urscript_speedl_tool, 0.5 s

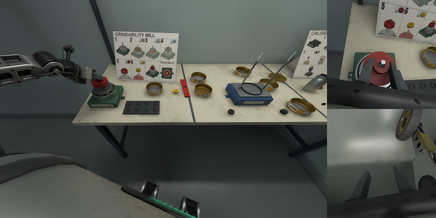R 327 784 -134, -4 98 20, -98 0 -19, 50. L -342 322 489, 16 70 70, 98 0 -21, 33. Base. Camera 1272, 0 76 65, 100 0 0

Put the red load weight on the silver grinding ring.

speedl(in_tool([0.000, 0.000, 0.000, 0.00, 0.00, 0.00]), a=5) # right
rq_move(139) # right
speedl(in_tool([-0.003, 0.001, 0.003, 0.00, -0.01, 0.00]), a=5) # left
rq_move(140) # left
set_base([0.000, 0.000, 0.000])
